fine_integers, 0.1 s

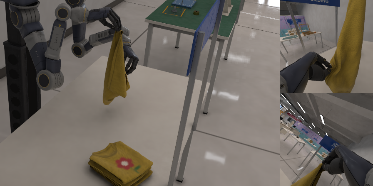R 479 -94 486, 66 34 -67, 59 31 75, 0, tips 13 38 125, 21 50 125, 4 49 126, -12 47 122, -28 49 109. L 472 48 207, 3 -57 -82, -95 25 -20, 0, tips 21 -46 122, 28 -55 127, 4 -46 123, -12 -47 122, -28 -49 110. Base. Camera 1116 -1482 1051, -29 82 -50, 91 39 11
47874,-9395,48638,13094,21694,9681,0,1327,3819,12525,2100,4957,12540,376,4859,12589,-1242,4677,12158,-2782,4892,10922,47205,4760,20709,15903,-22030,7169,0,2091,-4647,12217,2765,-5522,12675,406,-4585,12269,-1204,-4736,12171,-2794,-4879,10962,0,0,0

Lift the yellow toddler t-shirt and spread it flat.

47870,-9390,48649,13091,21693,9683,0,1913,7325,10777,1894,3007,11619,489,3806,11997,-1237,4637,12199,-2771,4967,10920,47193,4551,20637,15886,-21992,7202,0,1871,-6952,11004,1906,-3504,11793,468,-4391,12127,-1201,-4725,12168,-2785,-4875,10962,5,3,0
